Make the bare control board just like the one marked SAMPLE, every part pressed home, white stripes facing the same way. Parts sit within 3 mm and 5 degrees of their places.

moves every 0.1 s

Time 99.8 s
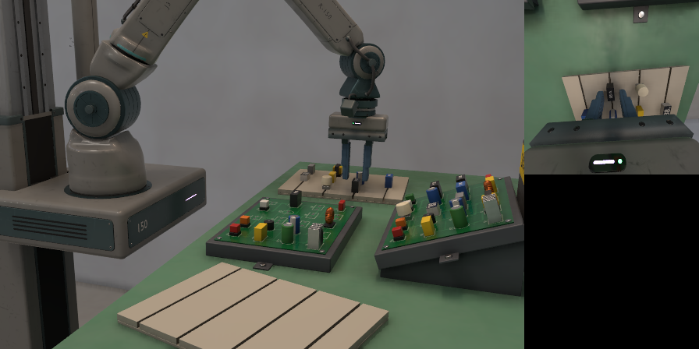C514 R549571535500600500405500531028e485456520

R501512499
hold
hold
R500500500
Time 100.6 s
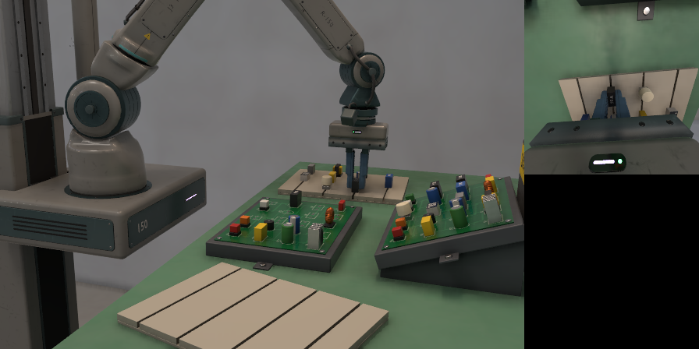C514 R550574535500600500405500531013e486457520

R500495500
R500487500
R498475496
R494463489
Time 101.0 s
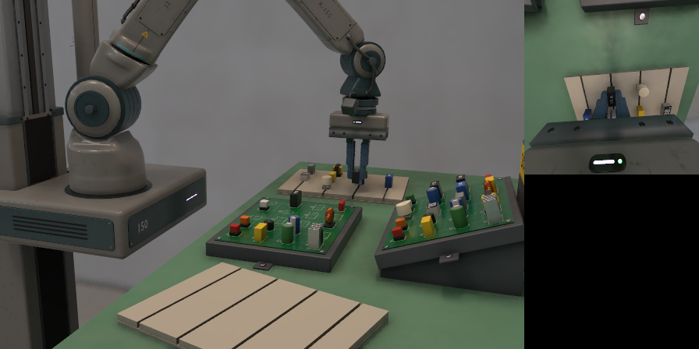C514 R549567534500600500405500531013e483455519

R486461478
R478471465
R473485454500501500500
R470494449
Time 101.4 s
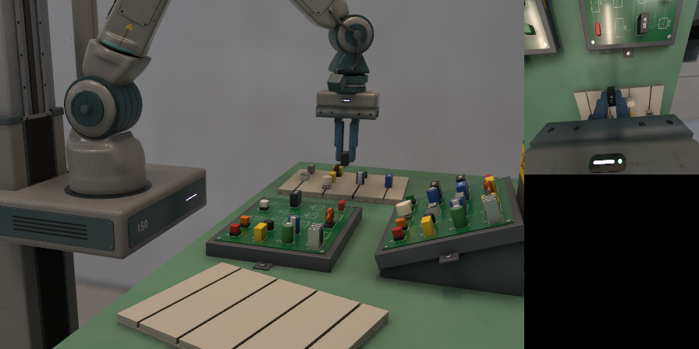C514 R540557519500600500405500532013e471448515

R470499450500502500500
R471502451
R476504459
R483506473500501501500
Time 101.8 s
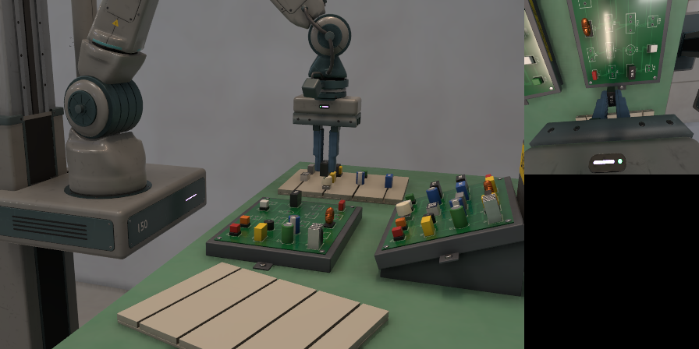C514 R529558501501600500406500533013e462444510

R491508487
R497508495
R500506498
R500503500
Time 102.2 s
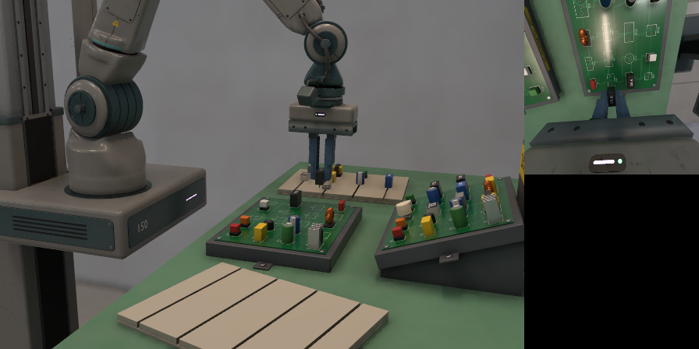C514 R527561499500600500406499534013e462445509

R500502500
hold
hold
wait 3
R499504497
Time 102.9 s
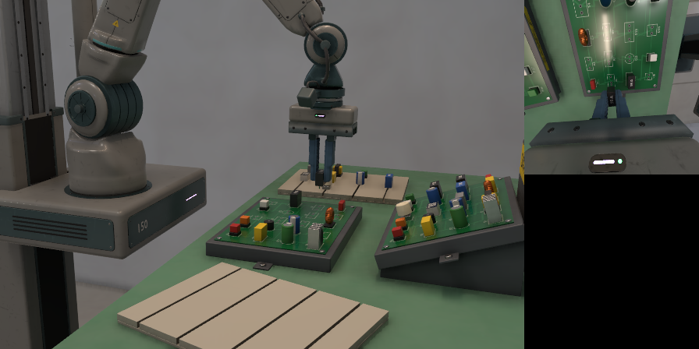C514 R527561499500600500406500534013e463445509

R498509494
R497513492
R498515494
R499514497
